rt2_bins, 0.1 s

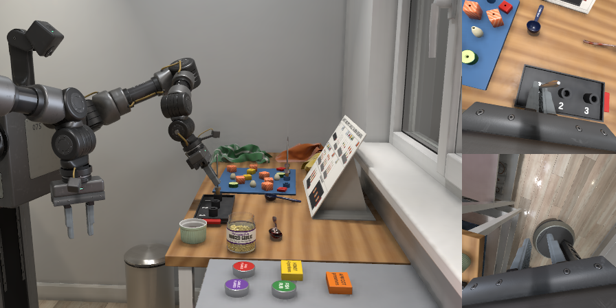R 400 -268 102, 0 0 -100, -71 -71 0, 32. L 527 306 80, 52 13 -85, 24 -97 0, 4. Base. Camera 1057 -1172 511, -30 93 -21, 95 31 0

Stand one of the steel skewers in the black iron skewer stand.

0 128 128 128 128 128 128 180 128 128 127 128 128 128 255 128 128 128
